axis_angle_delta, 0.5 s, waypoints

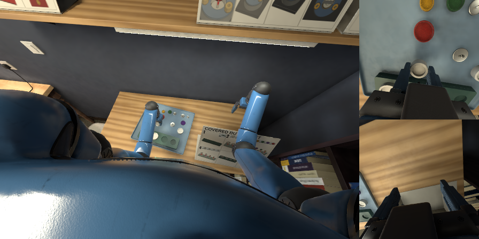R 575 -277 211, 0 0 -100, 0 -100 0, 94. L 431 274 61, 0 0 -100, -5 -100 0, 39. Base. Camera 92 16 892, 44 11 -89, 25 -97 0

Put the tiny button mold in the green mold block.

right position: 0.0 0.0 0.0
left position: -3.9 -5.3 2.6; rotation: -0.43 0.63 -0.65 0.1; gripper: 3.3
base: 0.0 0.0 0.0
